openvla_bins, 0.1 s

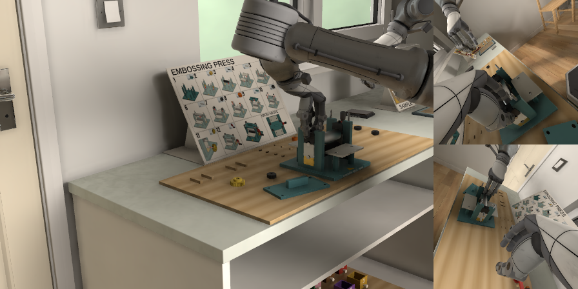R 479 -183 1673, 3 96 29, -97 10 -23, 31, tips 15 27 134, 25 75 136, 6 74 135, -11 74 131. L 244 -34 1463, 3 96 29, -75 21 -62, 14, tips 16 -36 134, 24 -67 135, 7 -66 135, -12 -62 131. Base. Camera 1281, -3 -96 -29

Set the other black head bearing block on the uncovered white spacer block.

128 128 128 128 128 128 182 127 118 127 128 136 128 128 137 128 128 118 114 128 128 128 128 128 128 0 128 128 128 128 128 128 128 128 128 128 128 128 128 128 128
